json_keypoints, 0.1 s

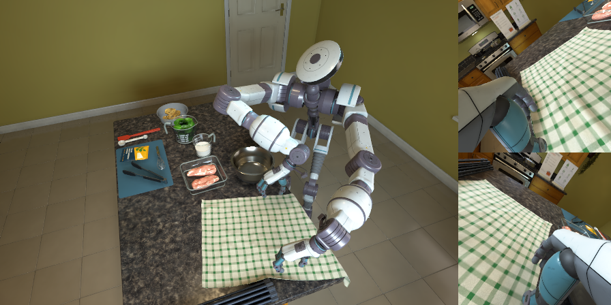R 694 -13 61, 0 1 -100, 52 -86 -1, 60, tips 21 18 153, 30 98 155, 5 98 154. L 1023 184 71, 0 0 -100, -52 86 0, 60, tips 21 -18 153, 30 -98 155, 6 -98 154. Camera 1636 254 1156, -67 -36 -65, -45 89 -3
{"right": {"points": [693.9, -14.0, 181.4, 673.5, 21.3, 61.6, 715.0, -47.2, 61.1], "thumb": [21.4, 17.6, 153.2], "index": [29.9, 97.9, 154.5], "middle": [5.4, 98.3, 154.3]}, "left": {"points": [1023.1, 184.1, 191.2, 1002.5, 218.4, 71.2, 1043.8, 150.1, 71.2], "thumb": [21.3, -18.0, 153.2], "index": [30.0, -98.1, 154.6], "middle": [6.1, -98.4, 154.4]}}

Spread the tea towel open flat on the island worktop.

{"right": {"points": [698.0, -20.5, 179.4, 677.6, 14.7, 59.6, 719.0, -53.6, 59.1], "thumb": [21.5, 18.2, 153.2], "index": [29.8, 97.7, 154.5]}, "left": {"points": [1025.6, 176.5, 188.2, 1004.9, 210.7, 68.2, 1046.3, 142.4, 68.2], "thumb": [21.3, -17.9, 153.2], "index": [30.0, -98.2, 154.6]}}
